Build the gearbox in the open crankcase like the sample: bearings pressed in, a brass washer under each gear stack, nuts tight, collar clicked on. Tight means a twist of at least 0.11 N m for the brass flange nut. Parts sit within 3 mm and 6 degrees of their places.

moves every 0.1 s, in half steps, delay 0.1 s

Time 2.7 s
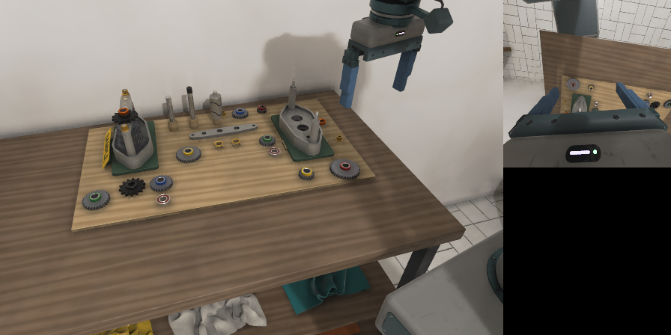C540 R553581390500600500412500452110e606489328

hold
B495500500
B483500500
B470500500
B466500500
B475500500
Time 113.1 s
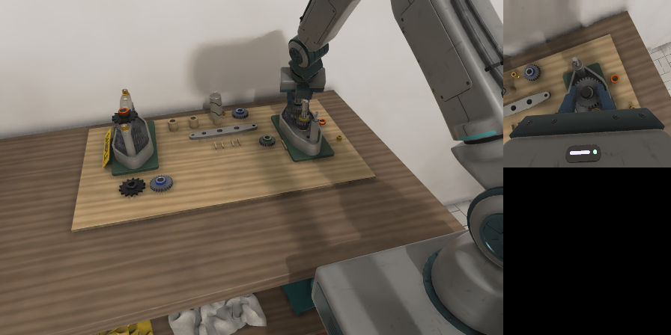C540 R533631474501587549600500498037e548520383

R500452500
R500424498
R497410496
R491426491500502500500e509468464
R477456483500506500500
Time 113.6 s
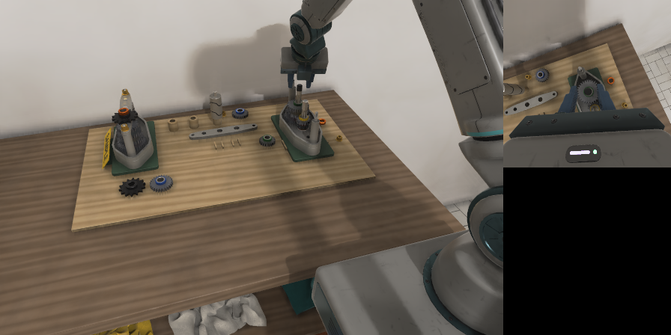C540 R532615474501587550600500498037e553512376

R459496469500510500500
R448532461500512500500
R443562455500512500500
R443578455500514500500
R450586459500512500500
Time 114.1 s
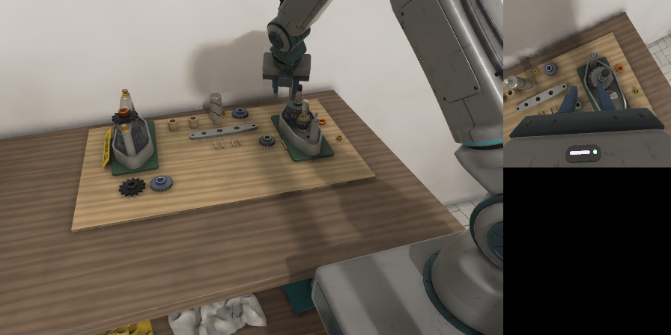C540 R519623464506587549599500488037e539517371

R454592462500512500500
R466588470500508500500
R475576481500506500500
R488550489
R495522497
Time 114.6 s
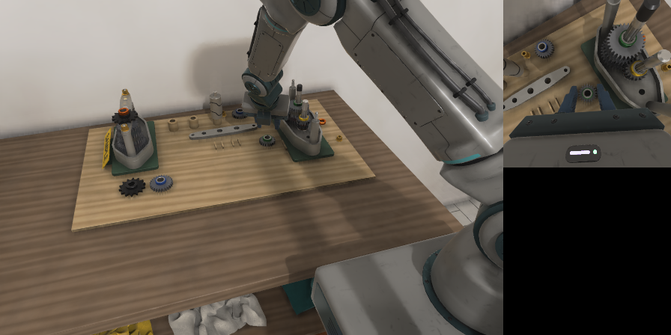C540 R511643458509587549598500481037e524529370

R500504498
hold
hold
R500508500
R502518500
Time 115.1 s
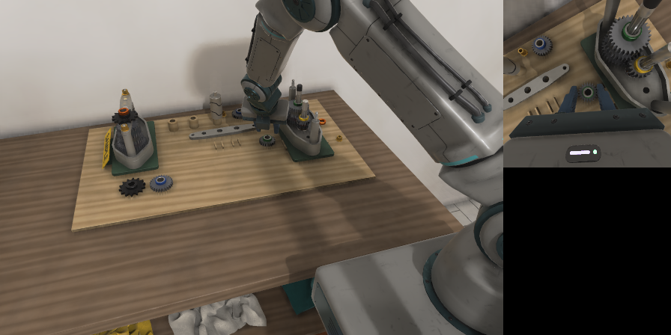C540 R511644457509587549598500481037e524530370

R502524500
R500522500
R500518500
R500512500
hold
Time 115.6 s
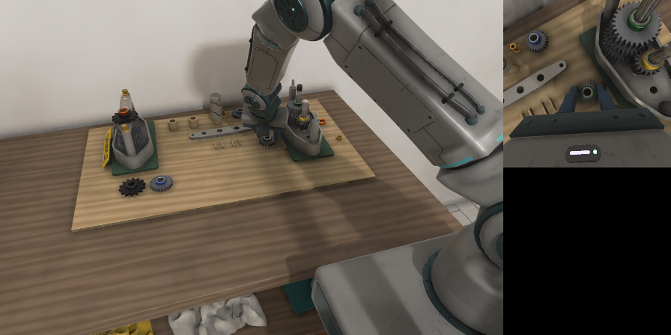C540 R511649457509587549598500481037e522533371

hold
hold
R500500498500500500463
hold
hold
hold
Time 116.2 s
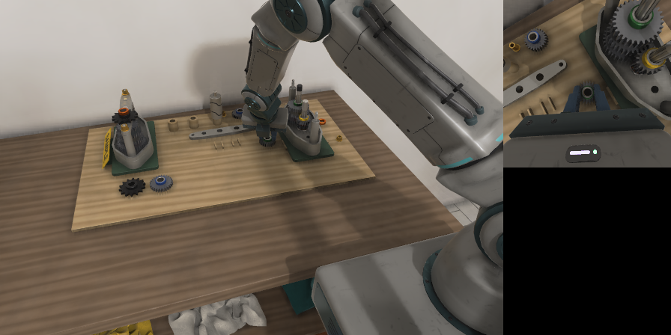C540 R511649457509587549598500481025e522533371

R502482502
R504448501
R510414503e531446477
R523396503
R539394505
R558396512
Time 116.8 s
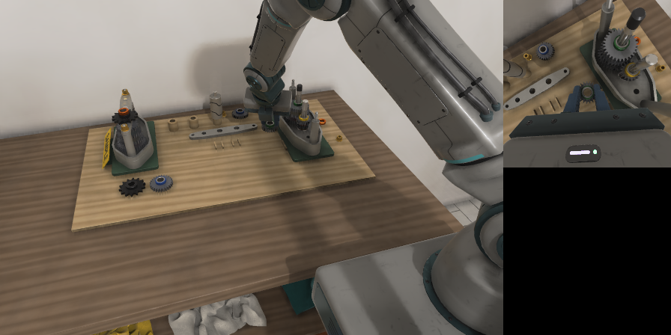C540 R514632458509587549598500481025e531520366

R573412516
R583432519
R579462517
R560492514
R535510507
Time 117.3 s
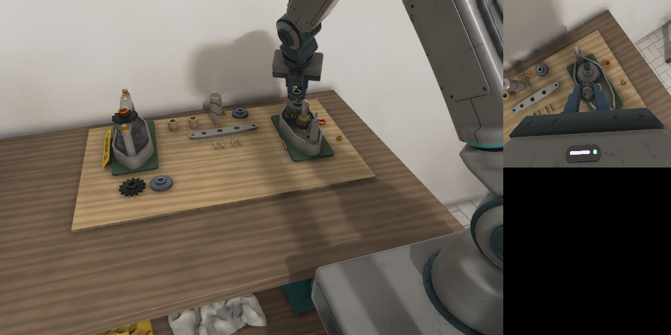C540 R533615461509587549598501481025e547509367

R514510502
hold
R500498500
hold
R500500500
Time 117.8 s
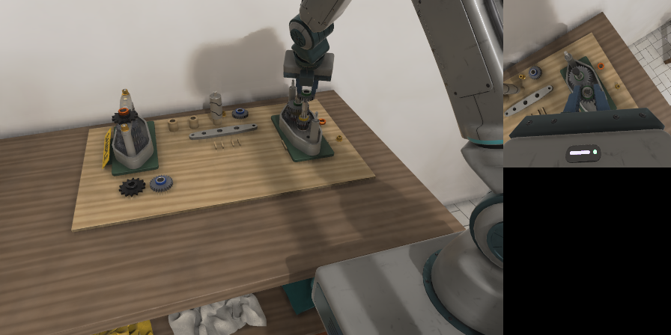C540 R536616462509587549598500481025e547509367

R500502500
R500506500
R500510500
R500512500
R500514500
